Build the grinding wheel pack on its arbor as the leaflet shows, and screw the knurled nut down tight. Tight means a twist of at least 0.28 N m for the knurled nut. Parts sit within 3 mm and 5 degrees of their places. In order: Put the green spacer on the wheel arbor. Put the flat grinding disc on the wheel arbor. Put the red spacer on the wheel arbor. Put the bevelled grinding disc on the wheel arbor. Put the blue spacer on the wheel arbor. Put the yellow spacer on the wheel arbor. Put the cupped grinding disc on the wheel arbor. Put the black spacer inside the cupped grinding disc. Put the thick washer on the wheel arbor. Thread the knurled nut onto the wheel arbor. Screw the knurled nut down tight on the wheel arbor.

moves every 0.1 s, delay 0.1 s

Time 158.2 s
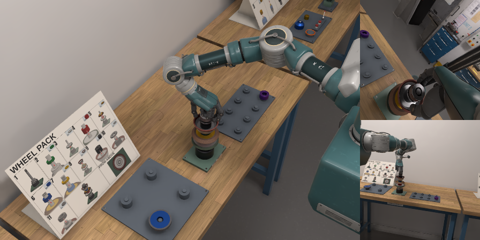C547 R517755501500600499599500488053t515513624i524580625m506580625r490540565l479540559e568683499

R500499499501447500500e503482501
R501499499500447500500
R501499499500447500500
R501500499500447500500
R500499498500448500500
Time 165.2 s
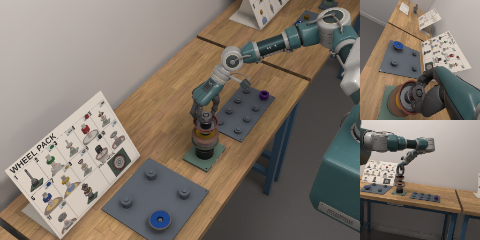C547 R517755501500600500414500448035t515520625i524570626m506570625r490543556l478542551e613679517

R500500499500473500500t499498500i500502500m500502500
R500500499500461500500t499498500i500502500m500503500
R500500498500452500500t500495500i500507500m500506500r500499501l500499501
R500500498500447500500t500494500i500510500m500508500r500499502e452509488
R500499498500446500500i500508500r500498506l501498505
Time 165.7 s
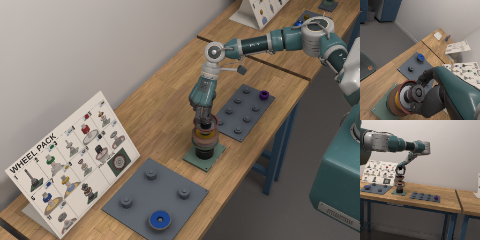C547 R517755501500600500465500406045t514516625i524575626m506575625r490543556l478541551e602686515

R501498498500447499500t501498500m500504500r500499504l501499504
R501499498501447499500r500497504l501498504
R501500498501447499500r500499505l501498503
R501499498501447499500
R501499499501447499500l500500502
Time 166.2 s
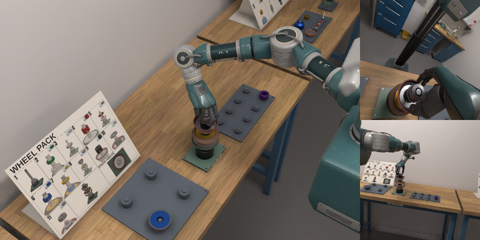C547 R516755501499600499560500420053t515512625i524581626m506581625r490540563l479538557e577688505

R501499499501447499500e475485483
R501499499501446499500r500500501
R501498499501446500500l500501501e489482492
R501499499501447500500
R501499500501447500500
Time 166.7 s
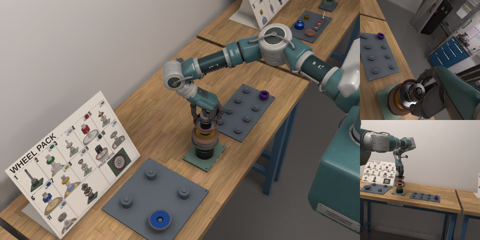C547 R516755501500600499600500509053t515512625i524581626m506581625r490540566l479539559e567680499

R501500499501447500500
R501500499500448500500
R501499498500448499500
R501499498500448500500
R501499498500448500500
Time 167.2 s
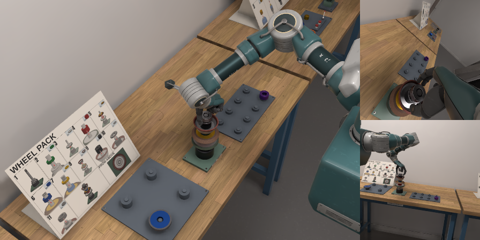C547 R517755501500600500546500589053t515512625i524581626m506581625r490540566l479539559e573671502

R501499499500447500500
R500500498500447500500
R500500497499448500500e547506521
R500499498499448500500e552514521
R501500499499448501500e550515516
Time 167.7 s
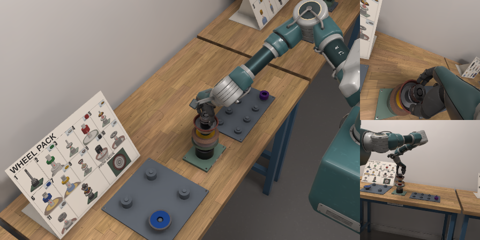C547 R517755501501600500450501587053t515512625i524581626m506581625r490540566l479539559e592667511

R500499499499451501500e544511511
R500499499499455501500
R500500500499461501500
R499499500499469501500e515504502
R499498500500481501500
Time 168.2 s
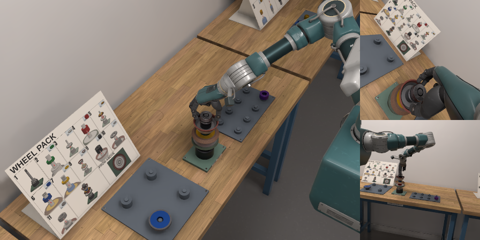C547 R517755501501600500402501520053t515512625i524581626m506581625r490540566l479539559e611670516

R500500500500492501500
hold
hold
Ri500499500
Rt500505500i500495500m500495500
hold
